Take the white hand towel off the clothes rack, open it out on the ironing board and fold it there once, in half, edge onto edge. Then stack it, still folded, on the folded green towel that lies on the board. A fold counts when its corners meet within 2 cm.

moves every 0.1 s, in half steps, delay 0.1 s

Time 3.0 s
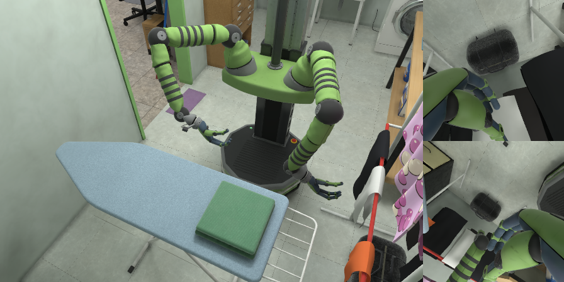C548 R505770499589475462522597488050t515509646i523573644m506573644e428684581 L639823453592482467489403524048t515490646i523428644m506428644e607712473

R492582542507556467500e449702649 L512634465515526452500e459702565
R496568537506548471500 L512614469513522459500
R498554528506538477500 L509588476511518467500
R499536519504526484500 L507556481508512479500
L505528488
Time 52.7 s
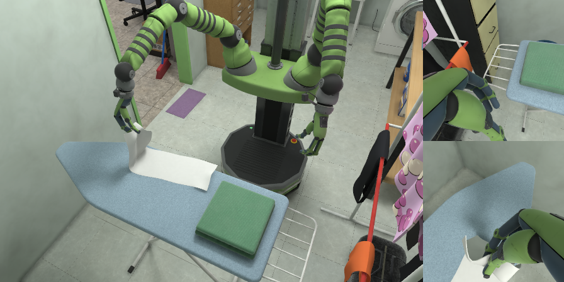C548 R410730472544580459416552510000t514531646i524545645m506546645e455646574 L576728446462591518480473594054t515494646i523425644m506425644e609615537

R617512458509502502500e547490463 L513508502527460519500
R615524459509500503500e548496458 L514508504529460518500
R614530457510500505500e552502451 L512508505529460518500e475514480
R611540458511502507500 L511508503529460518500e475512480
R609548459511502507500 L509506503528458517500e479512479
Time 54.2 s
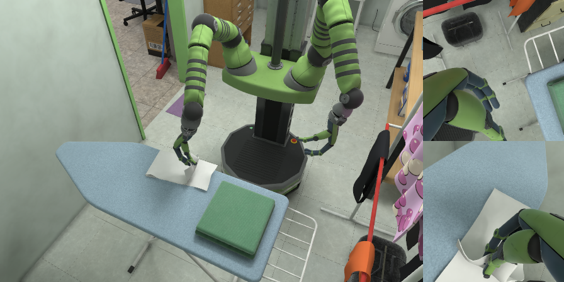C548 R466758450534590473411541522000t514532646i524546645m506546645e486654545 L580732447419557510447420527054t515494646i523425644m506425644e602621526

R527540492502502506500 L507506508521468514500
R518528497 L504504507518474511500
R510516499
R504506501499500502500
hold
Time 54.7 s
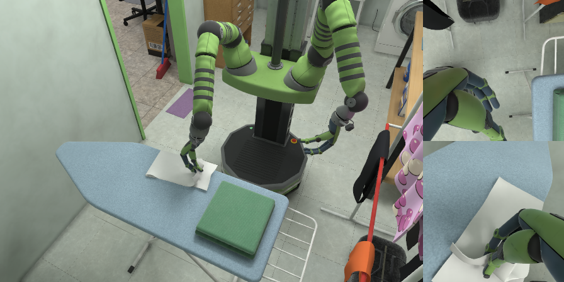C548 R472767448531591473410537524000t514532646i524546645m506546645e491659541 L581733448412548498452412500054t515494646i523425644m506425644e603622523

hold
hold
hold
hold
R499500504
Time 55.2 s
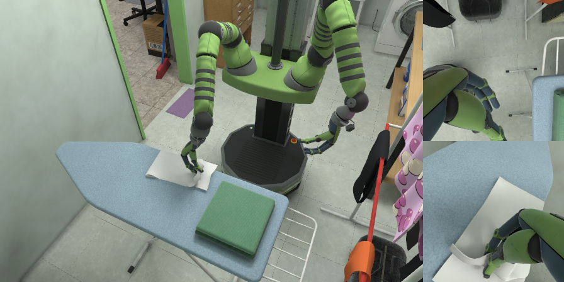C548 R473768448530591473410537523000t514531646i524545645m506546645e491659540 L581733448412547498453412499054t515494646i523425644m506425644e603622523

R497502505
L497496503
hold
hold
hold
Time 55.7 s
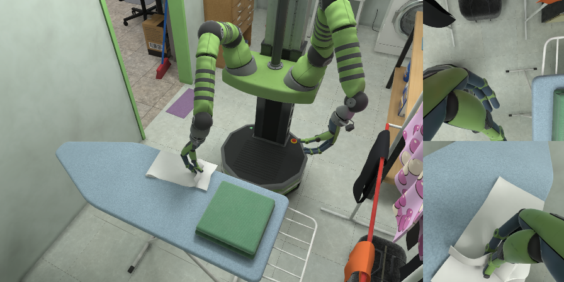C548 R472768448530591473410537523000t514531646i524545645m506546645e491659541 L581733448412547498453412499054t515494646i523425644m506425644e603622523

R502498501503502511500 L501498504
R506498500504506522500
R512498498507508531500
R514496498509508535500
R518498497509508535500
R518498497507508538500
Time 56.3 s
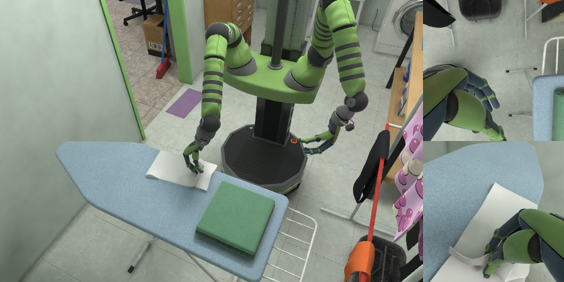C548 R473768448517595476407523527000t514532646i524546645m506546645e500660538 L581733448412547498453412499054t515494646i523425644m506425644e604622524

R522500496507508538500
R522500496507508538500
R524498495507508536500
R524500495507508536500 L499498502
R522500496507508536500
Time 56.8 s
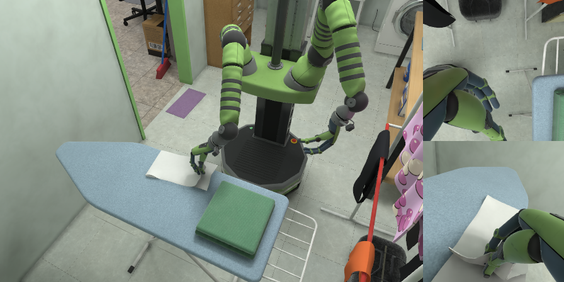C548 R476769447491598481406498533000t514532646i524546645m506546645e516667533 L581733448412547498453412499054t515494646i523425644m506425644e603622523

R522502496509508537500
R518502497509508537500
R518502497507508538500
R516502497507508536500
R512502498506508534500
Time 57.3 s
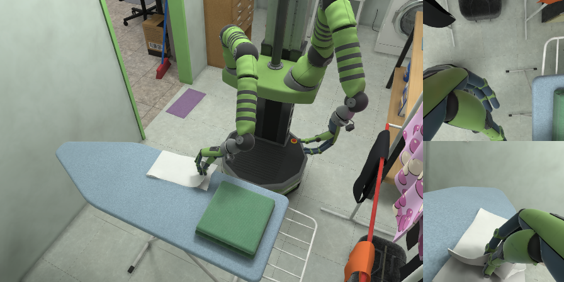C548 R478769446466593487411473537000t514532646i524546645m506547645e528680529 L581733448412547498453412499054t515494646i523425644m506425644e603622523

R508502500506506525500
hold
hold
R499498504
hold
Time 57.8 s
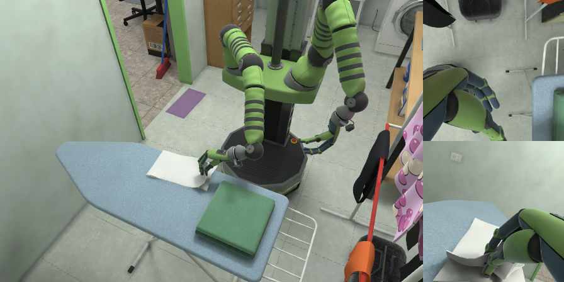C548 R479769445451587492418458539000t514532646i524546645m506547645e533691527 L581733448412547498453412499054t515494646i523425644m506425644e603622523

hold
hold
hold
Rt502511499i497493496m500496497
Rt501501500i498503498m500504498
Rt501490501i500513499m500513499
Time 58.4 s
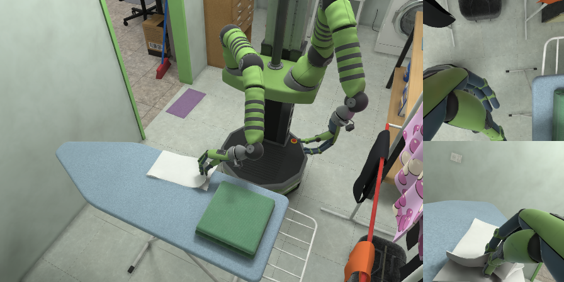C548 R479769446451587492419457539000t514532646i524546645m506547645e533691527 L581733448412547498453412499054t515494646i523425644m506425644e603622523

Rt501485501i500516499m500516499
Rt500486500i500514500
hold
Rt500498500i499502500
hold
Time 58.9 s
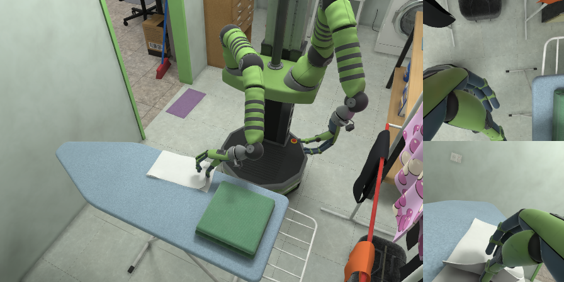C548 R479769446451587492419457539030t515519647i523564643m506564644e533691527 L581733448412547498453412499054t515494646i523425644m506425644e603622523

hold
hold
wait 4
R516496497
R529490493
R537474491499498496500
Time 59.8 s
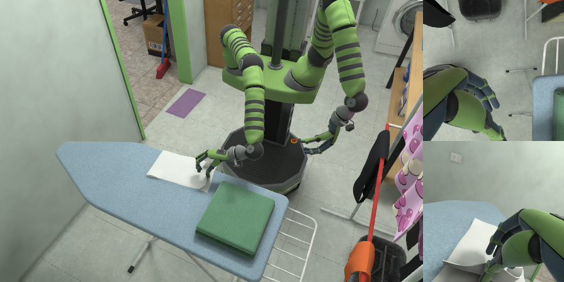C548 R479769446451587492419457539031t515518647i523564644m506564644e533691527 L581733448412547498453412499054t515494646i523425644m506425644e603622523

R532454495498498494500
R521420500496496487500e494424514
R507394508494496481500e480388525
R486382517491496469500
R470392526490496461500
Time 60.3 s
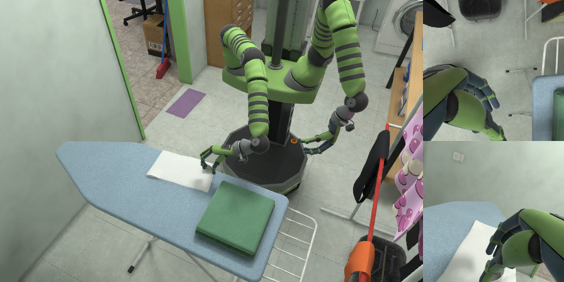C548 R486761444455589490416461539031t515518647i523564644m506564644e534682529 L581733448412547498453412499054t515494646i523425644m506425644e603622523

R457412530490496455500
R455436530493496456500
R460454527493498464500
R470468519494498475500
R483480513497500484500
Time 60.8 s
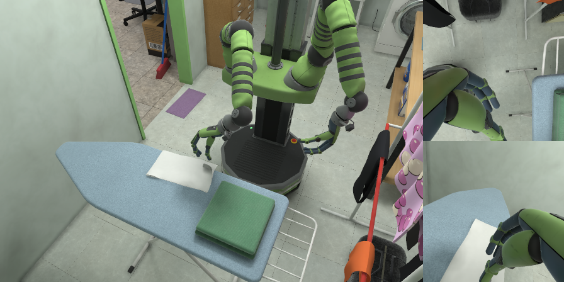C548 R481743448480597484408487538031t515518647i523564644m506564644e521657538 L581733448412547498453412499054t515494646i523425644m506425644e603622523

hold
R497496505499500496500
hold
hold
hold
